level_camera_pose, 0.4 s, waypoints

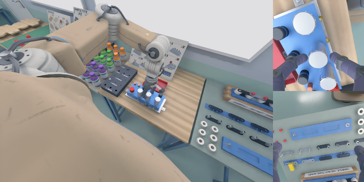R 613 304 -61, 0 100 0, -72 0 70, 126, tips 0 -74 146, 0 74 147. L 75 509 326, 0 100 0, -74 0 -67, 39, tips 0 28 146, 0 -27 146. Base. Head 44 55. Camera 579, 0 82 57, 100 0 0
R653576235500600500428500570126t500500500i500500500 L519627331500600500426500433039t500500500i500500500 B500500500 E500500

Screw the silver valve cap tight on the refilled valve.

L519627331500600500425500433015t500489498i500511498
